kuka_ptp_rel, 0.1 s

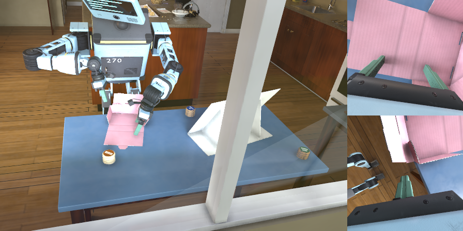R joints 118 47 -90 130 78 -76 6, 424 -126 60, 17 22 -96, 97 -21 12, 0. L joints 108 6 -71 47 86 -83 -64, 647 20 16, -7 -34 -94, -98 20 0, 104. Torso joints 330. Base. Camera 1890 -167 882, -81 25 -53, 24 97 8

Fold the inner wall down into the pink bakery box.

R: PTP_REL {A1 0.62, A2 -1.61, A3 -0.59, A4 1.44, A5 -1.79, A6 -2.25, A7 3.25}
L: GRIP(104.1)
